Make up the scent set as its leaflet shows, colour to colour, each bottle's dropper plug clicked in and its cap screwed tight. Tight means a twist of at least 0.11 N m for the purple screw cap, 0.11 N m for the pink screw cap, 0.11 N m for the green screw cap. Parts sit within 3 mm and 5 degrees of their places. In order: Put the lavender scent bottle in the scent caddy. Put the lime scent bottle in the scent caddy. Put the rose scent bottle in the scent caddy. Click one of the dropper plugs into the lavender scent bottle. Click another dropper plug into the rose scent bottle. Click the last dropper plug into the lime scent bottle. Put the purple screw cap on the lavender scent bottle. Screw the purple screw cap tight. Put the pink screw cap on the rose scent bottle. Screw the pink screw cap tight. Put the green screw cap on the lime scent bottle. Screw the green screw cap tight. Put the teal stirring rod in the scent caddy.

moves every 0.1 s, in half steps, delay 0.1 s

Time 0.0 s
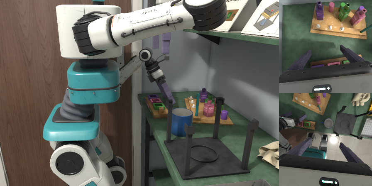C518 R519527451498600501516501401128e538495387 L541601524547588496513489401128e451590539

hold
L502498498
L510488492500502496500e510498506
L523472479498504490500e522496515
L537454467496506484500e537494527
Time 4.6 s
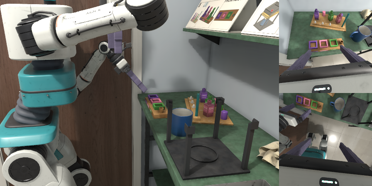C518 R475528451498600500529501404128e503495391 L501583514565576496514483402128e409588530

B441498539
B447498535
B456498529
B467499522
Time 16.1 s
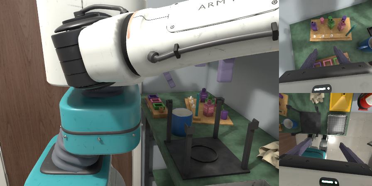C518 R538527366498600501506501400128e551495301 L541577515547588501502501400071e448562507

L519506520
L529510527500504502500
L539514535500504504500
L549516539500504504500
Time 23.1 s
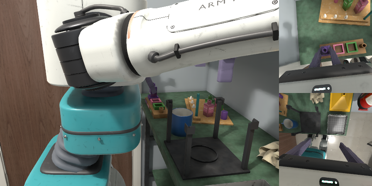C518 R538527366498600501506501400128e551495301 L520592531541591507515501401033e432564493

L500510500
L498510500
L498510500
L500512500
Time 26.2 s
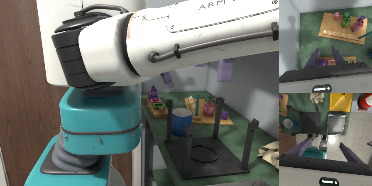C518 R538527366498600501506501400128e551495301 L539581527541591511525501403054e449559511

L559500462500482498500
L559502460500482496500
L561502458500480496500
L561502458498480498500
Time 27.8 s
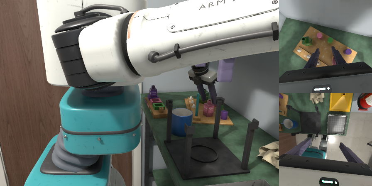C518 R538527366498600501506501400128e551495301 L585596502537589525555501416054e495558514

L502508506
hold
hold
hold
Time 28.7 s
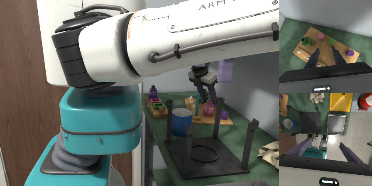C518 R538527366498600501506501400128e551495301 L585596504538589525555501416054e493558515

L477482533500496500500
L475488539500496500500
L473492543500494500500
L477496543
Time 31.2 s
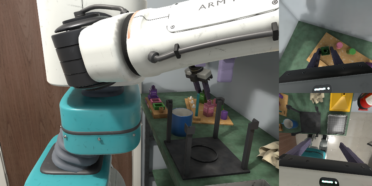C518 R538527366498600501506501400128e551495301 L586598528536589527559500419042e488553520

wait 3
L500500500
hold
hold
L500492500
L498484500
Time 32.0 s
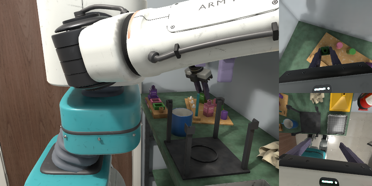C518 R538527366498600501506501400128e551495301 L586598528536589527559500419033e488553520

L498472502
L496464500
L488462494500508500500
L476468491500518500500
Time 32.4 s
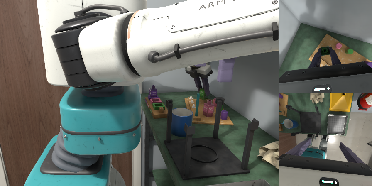C518 R538527366498600501506501400128e551495301 L585591528537589527558500419033e489551521

L466480487500526500500
L459490481500532502500
L457496477500534502500
L457496475498536500500
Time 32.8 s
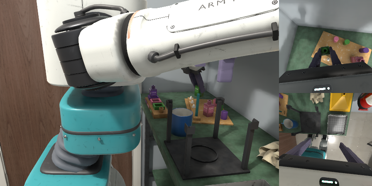C518 R538527367498600501506501400128e551495301 L577588524541589519540501408033e479545525

L457496475498536500500
L457496475500536502500
L455498477500536502500
L455498479500536500500
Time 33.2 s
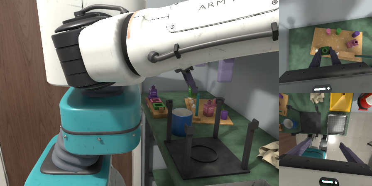C518 R538527366498600501506501400128e551495301 L568587518544589506513500401033e467543525

L457498479500536500500
L457496479502536500500
L461498481502536500500
L464498483500536502500
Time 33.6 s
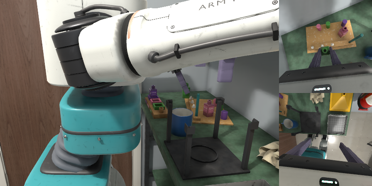C518 R538527366498600501506501400128e551495301 L559586514545589494486501401033e457549521

L466500483500536502500
L470500483500536500500
L470500485500536500500
L470502485500536502500
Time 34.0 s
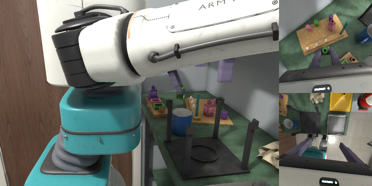C518 R538527366498600501506501400128e551495301 L552586510542589482459501409033e453550518

L472502485500536500500
L472500485500536500500
L470502485500536500500
L472502483500536500500e494490504
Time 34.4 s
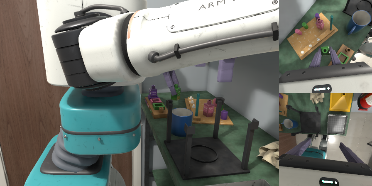C518 R538527366498600501506501400128e551495301 L546586506535589471436501424033e451550518

L470500483500536502500
L470500485500536502500
L470502487498536500500
L470502487500536500500
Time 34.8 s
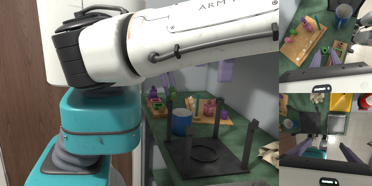C518 R538527366498600501506501400128e551495301 L539587503525589463417500444033e450548519

L470500487500536500500
L468500487500536500500
L468502487500534500500
L468502489500532502500
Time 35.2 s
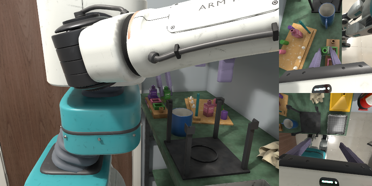C518 R538527366498600501506501400128e551495301 L532587500515589457405501469033e450547519

L470504491500524502500
L472506493500514500500
L480508495500506500500
L486506496
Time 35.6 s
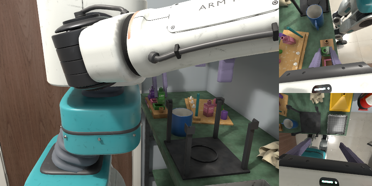C518 R538527366498600501506501400128e551495301 L526588498508589456401500484033e449547519

hold
L498500500500500500500
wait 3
L500502500
L500504500
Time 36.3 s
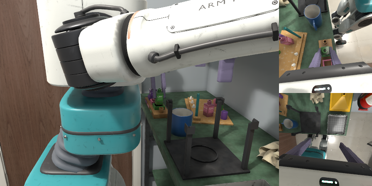C518 R538527366498600501506501400128e551495301 L525589497507589456401500484033e447548518

L498506500
L498508500
L500510500
L500510500
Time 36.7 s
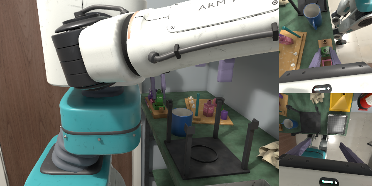C518 R538527366498600501506501400128e551495301 L524590497507589456401500484033e447548517

L500508500
L500508500
L500508500
L500510500
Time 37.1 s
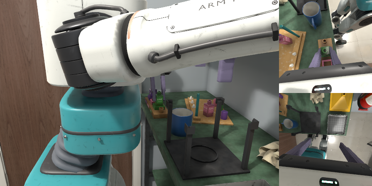C518 R538527366498600501506501400128e551495301 L524592497507589456401500484033e447549517

L500510500
L498508500
L500508500
L500508500
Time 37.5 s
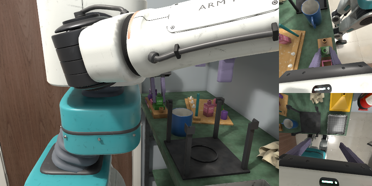C518 R538527366498600501506501400128e551495301 L524594497507589456401500484033e446549516

L500500500
hold
hold
hold
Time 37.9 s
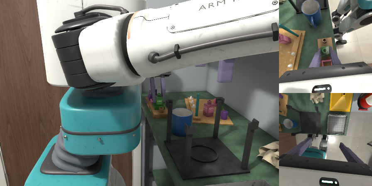C518 R538527366498600501506501400128e551495301 L524594497507589456401500484033e446549516

hold
hold
L500500500500500500519
hold
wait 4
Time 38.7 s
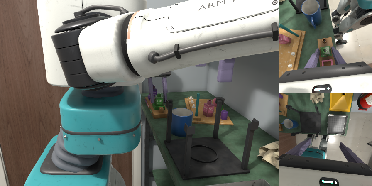C518 R538527366498600501506501400128e551495301 L524594497507589456401500484052e446549516

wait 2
L500494500
L500486500
L500476500e500482510
L500464500e500468516
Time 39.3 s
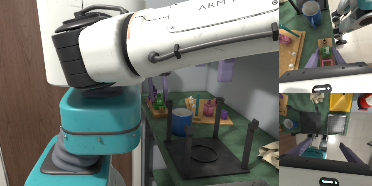C518 R538527366498600501506501400128e551495301 L524592497507589456401500484052e446549517

L502448500e506472518
L504440502e514480516
L516446502
L530460503500498500500
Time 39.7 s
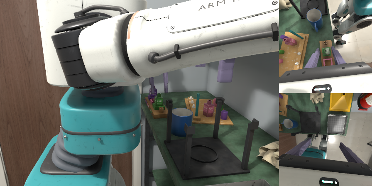C518 R538527366498600501506501400128e551495301 L525581498507589456401500484052e448544520

L546482505500496500500
L560496504500494500500
L566506504500492500500
L566514502502492500500
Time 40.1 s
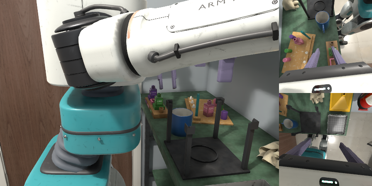C518 R538527366498600501506501400128e551495301 L536578499508590456402500481052e456537525

L564524498502490498500
L562532494502490498500
L560536494502490498500
L560538494502488498500
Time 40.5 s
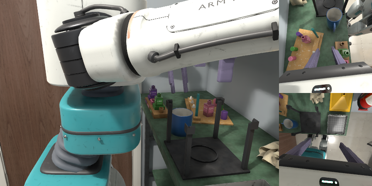C518 R538527366498600501506501400128e551495301 L550583498511590458403500475052e466527530

L558540495502488498500
L558536499502490498500
L558530504502492498500e582412490
L560524504e580444484
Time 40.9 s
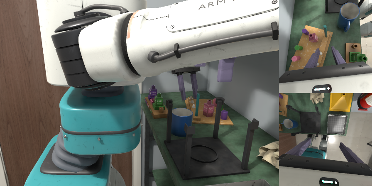C518 R538527366498600501506501400128e551495301 L562591498514591461406500467052e480509532

L560518492e578466480
L555516479
L545516461
L533514447
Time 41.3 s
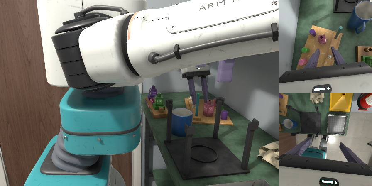C518 R538527366498600501506501400128e551495301 L575595495515591461406501466052e497499528

L521512449
L513510460
L509506474
L508502484
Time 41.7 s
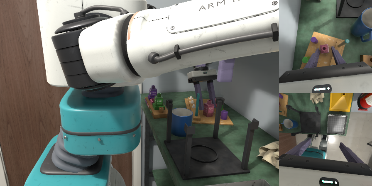C518 R538527366498600501506501400128e551495301 L579598485515591461406501466052e506497524

hold
hold
hold
hold
L500500500500500500490
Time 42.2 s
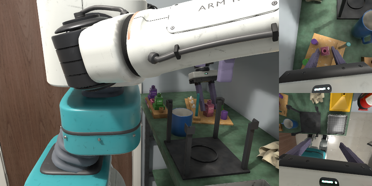C518 R538527366498600501506501400128e551495301 L580598484515591461406501466052e507497523

hold
hold
hold
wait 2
L500502500500500500482
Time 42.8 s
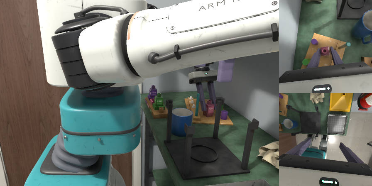C518 R538527366498600501506501400128e551495301 L580598484515591461406501466042e507497523

hold
hold
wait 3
L500496502
L500490504
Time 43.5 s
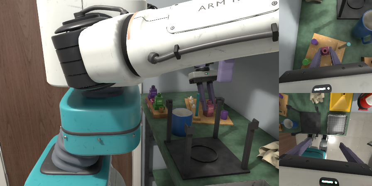C518 R538527366498600501506501400128e551495301 L580598484515591461406501466033e507497523

L498482506
L490476508
L474476513
L458484515
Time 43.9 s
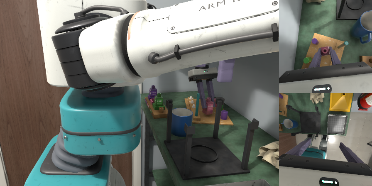C518 R538527366498600501506501400128e551495301 L579595485515591461406501466033e505496524

L450492517
L448494519
L451494525500502502500
L453492531500504502500
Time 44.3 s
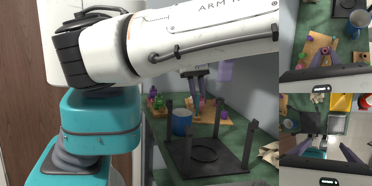C518 R538527366498600501506501400128e551495301 L569592489516591461406502466033e492499529

L455492537500508502500
L457492541500510502500
L461492543500508500500
L461490543500508500500
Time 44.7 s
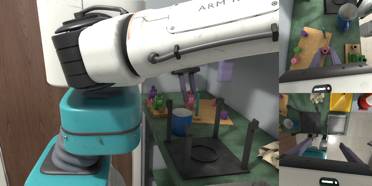C518 R538527366498600501506501400128e551495301 L559590497513591460404501471033e477511532

L459490543500508502500
L459490545500510502500
L459490543500510502500
L457490539500508502500
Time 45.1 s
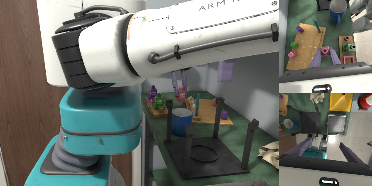C518 R538527366498600501506501400128e551495301 L551588506511590459403501477033e468530530

L453494531500506502500
L449498521500506502500
L444502515502506502500
L440504512
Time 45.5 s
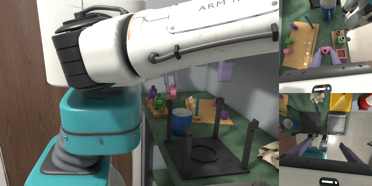C518 R538527366498600501506501400128e551495301 L540587512509590458402501481033e461538527

L442504505500504500500e455516481
L444504501e454498485
L452506499500502502500e460498487
L464506497
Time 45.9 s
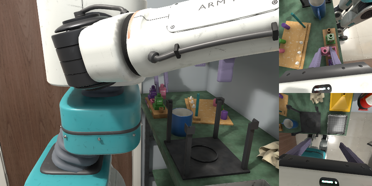C518 R538527367498600501506501400128e551495301 L528588513508591459401501484033e451542522

L476504497
L486502498
hold
L498500500
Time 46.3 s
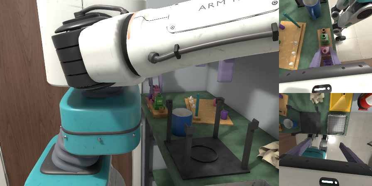C518 R538527366498600501506501400128e551495301 L522589513507591459401500484033e447544520

hold
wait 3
L502502502
L502506502
L500508504
